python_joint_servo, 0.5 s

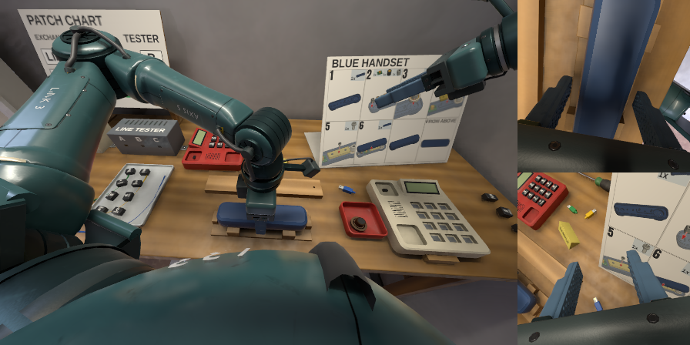R joints 117 47 -100 97 122 -55 -18, 524 -97 240, 30 63 -71, 90 -43 0, 50. L joints 103 34 -100 134 -84 81 26, 286 89 47, 1 0 -100, -96 -29 0, 68. Torso joints 289. Base. Head 21 48. Camera 103 28 396, 63 24 -74, 35 -94 0
right.servo_j([2.036, 0.818, -1.744, 1.690, 2.122, -0.954, -0.317])
right.gripper.move(0.050)
left.servo_j([1.796, 0.590, -1.739, 2.347, -1.471, 1.411, 0.454])
left.gripper.move(0.068)
torso.move(0.289)
base.move(0.000, 0.000, 0.000)
head.move(0.360, 0.836)

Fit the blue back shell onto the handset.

right.servo_j([2.036, 0.817, -1.744, 1.690, 2.121, -0.954, -0.316])
left.servo_j([1.957, 0.726, -1.590, 2.411, -1.207, 1.515, 0.393])
